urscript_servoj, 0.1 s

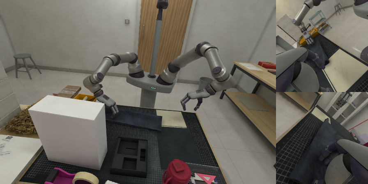R joints -7 73 34 19 73 -97, 646 -76 24, 7 2 -100, -12 99 2, 52, tips 16 17 137, 26 86 138, 5 86 137, -15 86 133. L joints 24 35 66 21 79 -108, 487 417 151, 2 -4 -100, -22 98 -5, 53, tips 16 -17 137, 26 -86 138, 6 -86 138, -15 -86 134. Camera 1281 369 654, -81 -31 -50, -40 91 7
servoj([-0.1205, 1.2814, 0.5879, 0.3302, 1.2726, -1.6911]) # right
rq_move(129) # right
set_thumb([0.016, 0.017, 0.137]) # right
set_index([0.026, 0.086, 0.138]) # right
set_middle([0.005, 0.086, 0.137]) # right
set_ring([-0.015, 0.086, 0.133]) # right
servoj([0.4239, 0.6150, 1.1597, 0.3695, 1.3760, -1.8830]) # left
rq_move(128) # left
set_thumb([0.016, -0.017, 0.137]) # left
set_index([0.026, -0.086, 0.138]) # left
set_middle([0.006, -0.086, 0.138]) # left
set_ring([-0.015, -0.086, 0.134]) # left

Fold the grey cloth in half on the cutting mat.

servoj([-0.1166, 1.2938, 0.5843, 0.3307, 1.2661, -1.6979]) # right
servoj([0.4237, 0.6161, 1.1582, 0.3693, 1.3766, -1.8824]) # left
set_thumb([0.017, -0.017, 0.137]) # left
set_middle([0.005, -0.085, 0.138]) # left
